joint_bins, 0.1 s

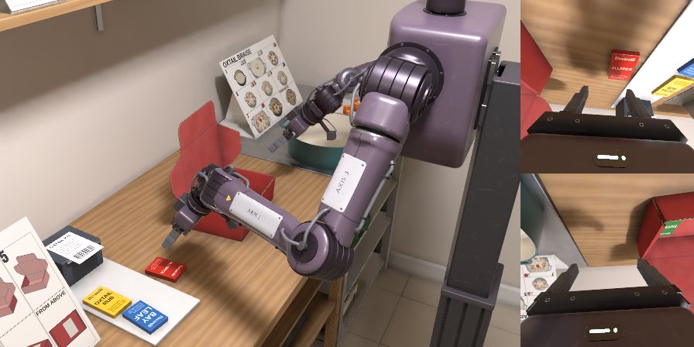R joints 28 70 -61 114 -18 -40 89, 514 -266 146, 67 5 -74, -8 100 0, 110. L joints 8 35 -24 99 -29 -58 68, 549 235 94, 54 5 -84, -9 100 0, 69. Torso joints 909. Base. Camera -135 1123 885, 40 -78 -49, -88 -47 2

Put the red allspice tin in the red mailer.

128 128 128 128 128 128 128 255 129 130 123 117 136 139 122 160 128 128 128 128
